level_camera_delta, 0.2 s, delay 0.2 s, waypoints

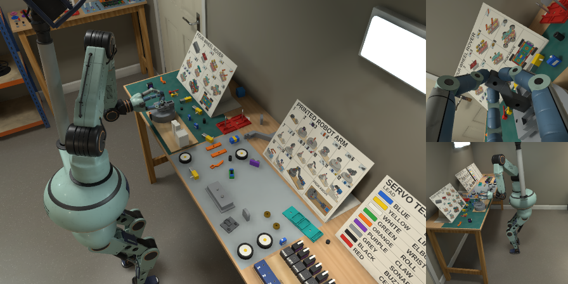R -260 1008 1346, 89 1 46, -2 100 1, 18, tips 0 -20 147, 16 2 145, -15 2 145. Base. Camera 2008, -1 70 71, 100 1 0

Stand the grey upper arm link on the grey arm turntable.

R500508501498500501485t500515494i484497492m515498493 B500500500
